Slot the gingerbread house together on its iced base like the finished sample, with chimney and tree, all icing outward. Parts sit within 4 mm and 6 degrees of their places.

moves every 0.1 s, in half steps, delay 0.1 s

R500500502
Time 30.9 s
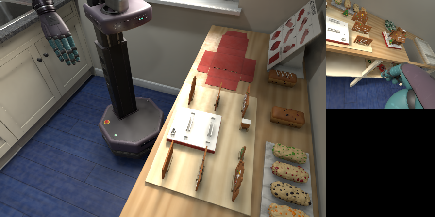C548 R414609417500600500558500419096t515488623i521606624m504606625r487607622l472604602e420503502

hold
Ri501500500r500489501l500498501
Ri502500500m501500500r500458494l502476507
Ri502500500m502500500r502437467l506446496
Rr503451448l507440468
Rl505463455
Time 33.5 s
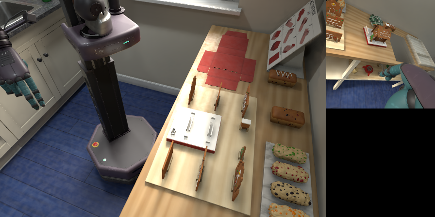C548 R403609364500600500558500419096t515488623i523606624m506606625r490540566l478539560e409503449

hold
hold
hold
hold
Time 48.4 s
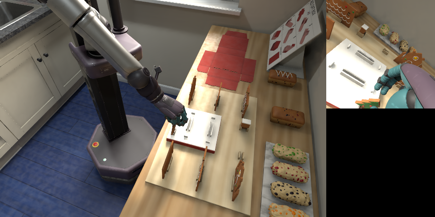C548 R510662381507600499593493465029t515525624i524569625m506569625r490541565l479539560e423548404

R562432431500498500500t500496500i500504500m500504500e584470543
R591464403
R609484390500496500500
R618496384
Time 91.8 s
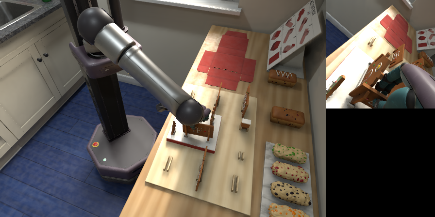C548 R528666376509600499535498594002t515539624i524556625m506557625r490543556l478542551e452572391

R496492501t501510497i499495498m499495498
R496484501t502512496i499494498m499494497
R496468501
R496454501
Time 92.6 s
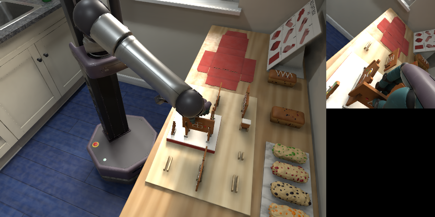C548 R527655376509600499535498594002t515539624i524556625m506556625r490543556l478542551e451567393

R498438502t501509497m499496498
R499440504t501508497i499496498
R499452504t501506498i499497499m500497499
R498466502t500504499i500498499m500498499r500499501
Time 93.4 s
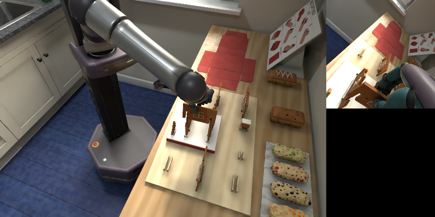C548 R527642377508600499535498594003t515539624i524556625m506557625r490542557l478542552e449560397

R498498502t501508498i499496499
Rt501507498l500500499
hold
Rt500505499i499497499m500498499l501500500
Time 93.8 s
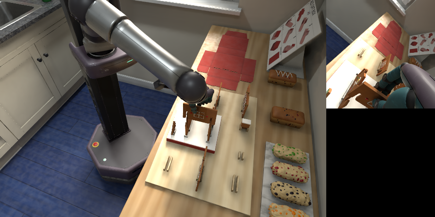C548 R527642377508600499535498594002t515539624i524556626m506556625r490542557l478542552e449560397

R502502502500496502500t500503499i499498499r500500501l501499502
R506506501503492504500t500503499r500499502
R511510502503490506500t500502499i500499499m500499499r500499503l500499503
R509512502505490505500r500499503l500499503
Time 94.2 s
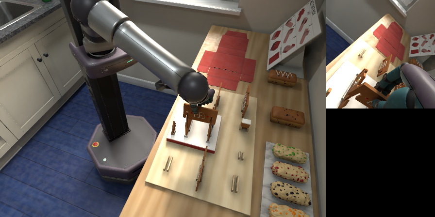C548 R528643377507600500532497595003t515538625i523556625m506557625r490542559l479541553e450561397

R507508503t500505498i500498499m500498499
Rt501509497i499496499m500496498r500501500l501500500
Rt501513495i499494498m500493497r500501498l500501498
Rt502517494i498492497m499491496r500501497
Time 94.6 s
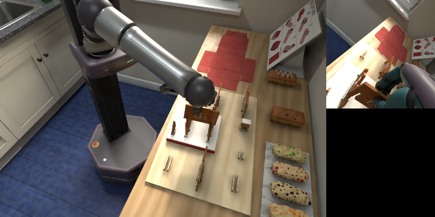C548 R529644377505600502529496596002t515539624i524556625m506557625r490542561l479540555e453565395

Rt502516494l500501498
Rm499493497r500501497l500501498
R496500501500502498500t502514495l500501498
R492502501497504494500
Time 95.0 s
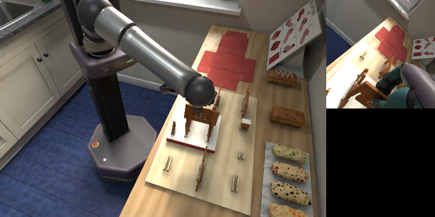C548 R529644377505600502529496596001t515540624i523556625m505556625r490543557l478541552e453565395

R490508502497506493500
R492518501t501513496i499493498m500494498
R496528501
R498534500t501512496i499494498
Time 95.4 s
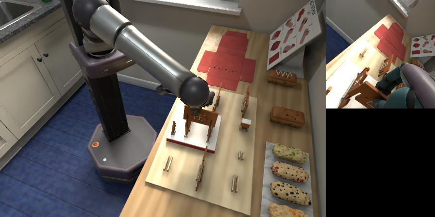C548 R528646377508600501531497595001t515540624i523556625m506556625r490543556l478542551e451563395

R498530500t501509497i499495499m500496498
Rt501506498i500497499m500497498
Rt500504499m500498499
Rt500503499i500498499r500499501l501499501
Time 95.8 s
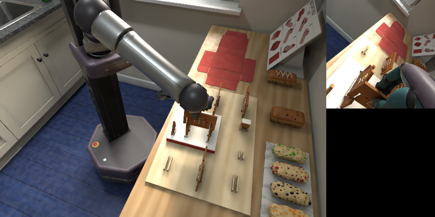C548 R528651377509600501531497595002t515539624i524556626m506556625r490543556l478542551e451566394

Rt500503499m500498499r500499503l501499502
Rt500502499i500499500m500499499r500499504l501499503
R498502500r500499504l501499503
R500514500500502498500l500499503
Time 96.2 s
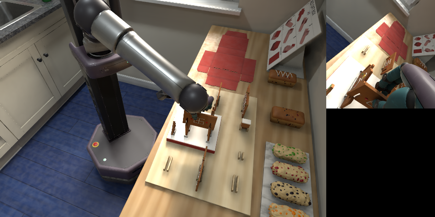C548 R528651377509600501531497595004t515538624i524556626m506557625r490542560l479541554e451566394

R500532502501502496500t500505499i499498499m500498499
R500546502501504494500t501507498i499497499m500497499l500500499
R498554502m500496499r500501498
R500558500l501501498
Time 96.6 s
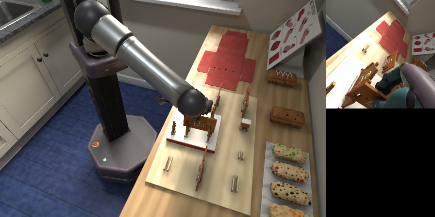C548 R529657377511599501533495594003t515539624i524556626m506557625r490541562l478540555e451568393

R500558500t501505499m500497499r500501498l500501498
R500552502t500504499i499498499m500498499l500501499
R500542502t500503499
R500526502t500503499i500499499m500499499r500499501l500499502
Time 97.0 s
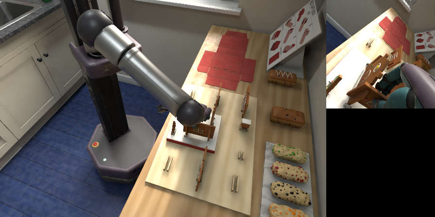C548 R529666377511599501533495594003t515538625i524556625m506557626r490542559l478541553e452573390

Rt500502499r500499502
Rt501503499r500499503l501499502
Rt501507498i499497499m500497499r500500501
Rt501511496i499495498m500495498r499501498l500501499
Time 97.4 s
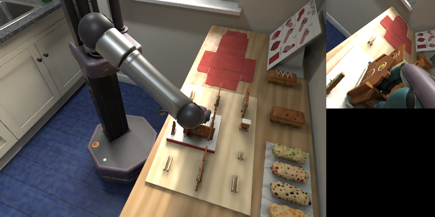C548 R529668377511599501533495594003t515538624i524556625m506557625r490541562l479540556e453575390

Rt502514495i499493498m500493497l500500498
Rt501507498i499497499m500497499r500500499l500500499
Rt500499500i500501500m499500500r501500502l500500501
R498496500t500497500i500503500m499503500
R496494501t500495500i500505500m500505500r500499501l501500501e505492505
R496492501t500488500i500511500m500511500r500499501l500500501e503492506
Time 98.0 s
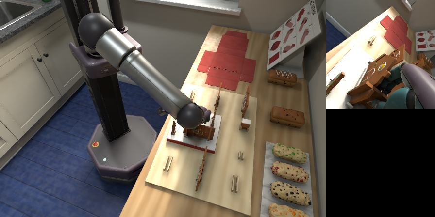C548 R529668377511599501533495594006t515537624i524558625m506558625r491542562l478540555e453575390

Rt500489500r499500502l500499502
R498496502r500500502l500499503
Rr500500502
Rr500500502
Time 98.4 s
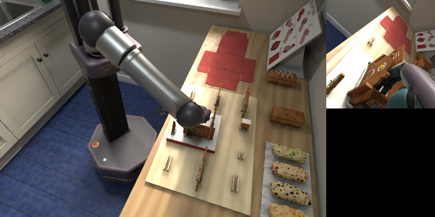C548 R529668377511599501533495594027t515526624i524568625m506568625r490541564l478539558e453573390

Rl500500501
R498496502r500499501
R498482502r500499501
R500462502
R503438506500504500500
R507426515500512500500
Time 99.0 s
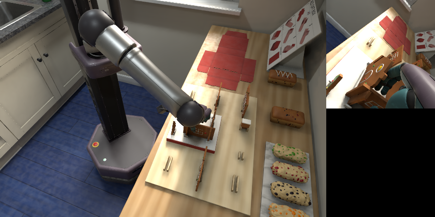C548 R529665377511599501533495594028t515525624i524568625m506568625r490540566l478539559e453572391

R519438537502528500500
R532462561502548502500t500496500i500504500m500504500
R549484584504566501500
R558494599506578501500
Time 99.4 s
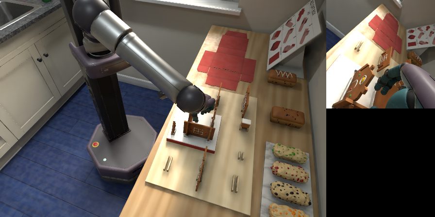C548 R532655382511599500545495589030t515525624i524569625m506569625r490540566l478539559e450564395

R563498608506582501500
R564500612506586501500
R566500612506586501500
R566500610506586501500
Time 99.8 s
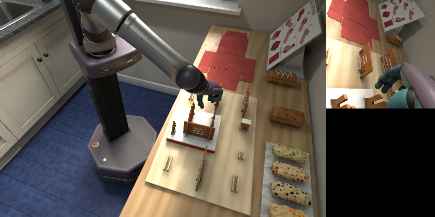C548 R543655399509600499580493559036t515522624i524572625m506572625r490540566l478539559e451553404

R563500608506584501500
R561500606504584501500
R555512595504576501500
R549522586504568499500
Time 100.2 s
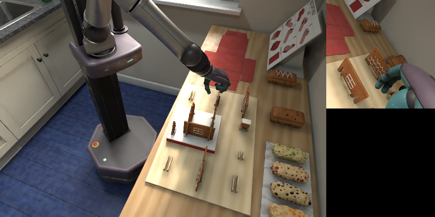C548 R554656417507600499599494514036t515522624i524572625m506572625r490540566l478539559e460544419

R542534571502558500500
R534540559502546500500
R523540546500534500500
R511528526
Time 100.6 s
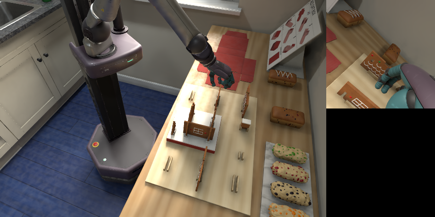C548 R562661430506600499597494478036t515522624i524572625m506572625r490540566l478539559e476542442

R502514512
hold
hold
hold
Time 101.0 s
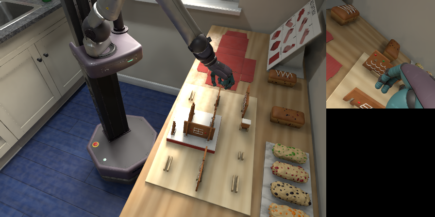C548 R563664433506600498595494470036t515522624i524572625m506572625r490540566l478539559e480544448

R500510502500502500500e506508489
R500520502e512516477
R502536502e517526462
R502542502t500506500i500495500m500494500e523532459
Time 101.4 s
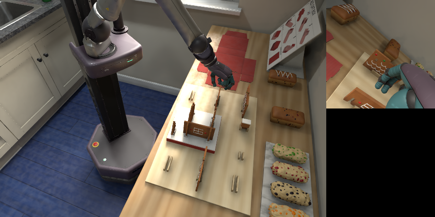C548 R564666433506600498595494469036t515522624i524572625m506572625r490540566l478539559e481545446

R502540500500500498500t500504500i500499500m500498500e522532463
R500530502t501517496i499493498m500492497r500501498l501500499e517524474
R498518502t500503500i500496500m500495500r500500501l501500500
Rt500501501i500498501m500497501r500500501
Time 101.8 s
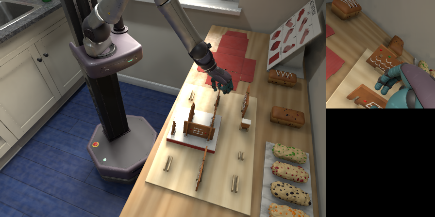C548 R565673433506600498595494469024t515529623i524568624m506568624r490540565l479539559e484550440

Rt500497502i500499501m500498501l500500501
Rt500501501i500497500m500496500
Rt500503500i500496500m500495500
Rt500504500i500496500m500496500
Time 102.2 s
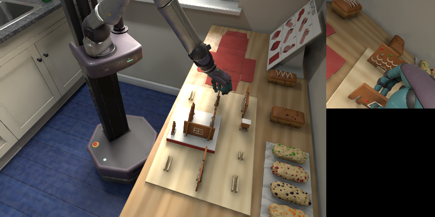C548 R565674433506600498595494469019t515530624i523565625m506563625r490540566l479539560e485550439

Rt500504500i500496500m500496500
R498498500t500504500i500496500m500496500
Rt500504500i500496500
Ri500496500
